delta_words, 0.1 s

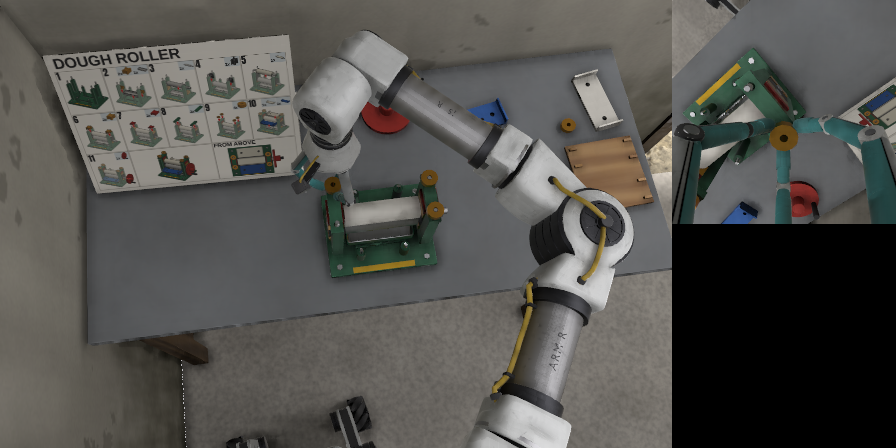R -9 988 395, 0 100 0, -47 0 88, 23, tips 0 -17 199, 14 9 198, -17 9 199. Base. Camera 1179, 0 95 31, 100 0 0

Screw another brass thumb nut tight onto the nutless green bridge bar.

R near 1 ccw 4 close 15t500513496i481491493m520488492 B500500500
